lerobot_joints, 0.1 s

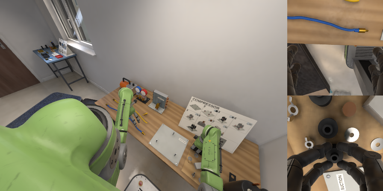R joints -11 5 38 51 142 115 -17, 536 -109 24, 0 0 -100, -98 18 0, 6, tips 19 -12 145, 18 10 145, -18 10 145, -18 -12 145. L joints 34 -41 92 62 59 -147 115, 360 389 181, 0 0 -100, 0 -100 0, 126, tips 18 74 147, 18 -74 147, -18 -74 147, -18 74 147. Torso joints 776. Base. Camera 98 51 821, 57 44 -69, 61 -79 0
{"right_j1.pos": -10.9, "right_j2.pos": 5.0, "right_j3.pos": 38.3, "right_j4.pos": 50.7, "right_j5.pos": 142.0, "right_j6.pos": 115.2, "right_j7.pos": -17.2, "right_grip.pos": 5, "right_thumb_x.pos": 18.6, "right_thumb_y.pos": -12.2, "right_thumb_z.pos": 145.5, "right_index_x.pos": 18.4, "right_index_y.pos": 10.1, "right_index_z.pos": 145.1, "right_middle_x.pos": -18.4, "right_middle_y.pos": 10.5, "right_middle_z.pos": 145.2, "right_ring_x.pos": -18.4, "right_ring_y.pos": -12.0, "right_ring_z.pos": 145.0, "left_j1.pos": 34.5, "left_j2.pos": -41.5, "left_j3.pos": 91.7, "left_j4.pos": 62.1, "left_j5.pos": 59.3, "left_j6.pos": -147.0, "left_j7.pos": 114.8, "left_grip.pos": 100, "left_thumb_x.pos": 18.4, "left_thumb_y.pos": 74.0, "left_thumb_z.pos": 146.6, "left_index_x.pos": 18.4, "left_index_y.pos": -74.1, "left_index_z.pos": 146.5, "left_middle_x.pos": -18.4, "left_middle_y.pos": -74.1, "left_middle_z.pos": 146.5, "left_ring_x.pos": -18.4, "left_ring_y.pos": 74.1, "left_ring_z.pos": 146.5, "t1.pos": 776.3, "forward.pos": 0.0, "left.pos": 0.0, "turn_left.pos": 0.0}

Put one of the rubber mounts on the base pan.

{"right_j1.pos": -10.9, "right_j2.pos": 5.0, "right_j3.pos": 38.3, "right_j4.pos": 50.6, "right_j5.pos": 142.0, "right_j6.pos": 115.2, "right_j7.pos": -17.2, "right_grip.pos": 0, "right_thumb_x.pos": 18.6, "right_thumb_y.pos": -2.2, "right_thumb_z.pos": 141.5, "right_index_x.pos": 18.4, "right_index_y.pos": -1.9, "right_index_z.pos": 140.1, "right_middle_x.pos": -18.4, "right_middle_y.pos": -2.5, "right_middle_z.pos": 140.2, "right_ring_x.pos": -18.4, "right_ring_y.pos": 1.0, "right_ring_z.pos": 140.0, "left_j1.pos": 34.5, "left_j2.pos": -41.5, "left_j3.pos": 91.7, "left_j4.pos": 62.0, "left_j5.pos": 59.3, "left_j6.pos": -147.0, "left_j7.pos": 114.8, "left_grip.pos": 100, "left_thumb_x.pos": 18.4, "left_thumb_y.pos": 74.0, "left_thumb_z.pos": 146.6, "left_index_x.pos": 18.4, "left_index_y.pos": -74.1, "left_index_z.pos": 146.5, "left_middle_x.pos": -18.4, "left_middle_y.pos": -74.1, "left_middle_z.pos": 146.5, "left_ring_x.pos": -18.4, "left_ring_y.pos": 74.1, "left_ring_z.pos": 146.5, "t1.pos": 776.3, "forward.pos": -0.1, "left.pos": 0.1, "turn_left.pos": 0.0}
